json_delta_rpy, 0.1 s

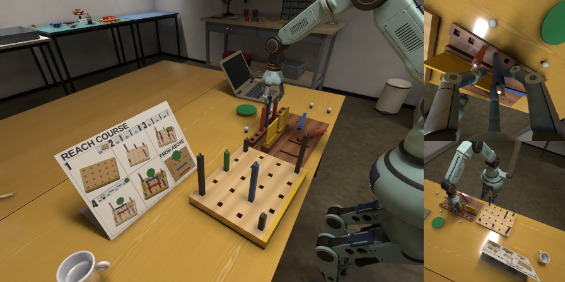R 524 -116 899, 0 -1 -100, -3 -100 1, 33, tips 0 -24 146, 21 12 147, -21 12 146. Base. Camera 182 848 1373, 47 -67 -58, -82 -57 -1

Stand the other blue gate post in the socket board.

{"arm": {"grip": 0.10, "thumb": {"thumb_x": 0.0, "thumb_y": 6.0, "thumb_z": 0.0}, "index": {"index_x": -5.0, "index_y": -3.0, "index_z": 0.0}, "middle": {"middle_x": 5.0, "middle_y": -3.0, "middle_z": 0.0}}}
